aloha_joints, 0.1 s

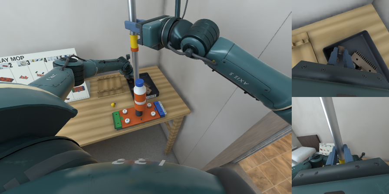R joints 80 -2 -70 89 -125 24 -157, 425 290 458, 20 98 -3, 98 -20 0, 21. L joints 68 47 -90 48 73 -36 25, 652 493 47, 55 16 -82, 24 -97 -3, 19. Torso joints 357. Base. Head 32 46. Camera 98 42 566, 59 37 -72, 52 -85 0
[1.195, 0.826, -1.579, 0.842, 1.266, -0.624, 0.444, 0.17, 1.403, -0.044, -1.225, 1.557, -2.183, 0.410, -2.739, 0.19, 0.357, 0.000, 0.000, 0.000, 0.551, 0.798]

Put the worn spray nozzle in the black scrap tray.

[1.159, 0.742, -1.545, 0.691, 1.329, -0.609, 0.399, 0.00, 1.402, -0.044, -1.225, 1.557, -2.184, 0.411, -2.739, 0.00, 0.357, 0.000, 0.000, 0.000, 0.551, 0.798]
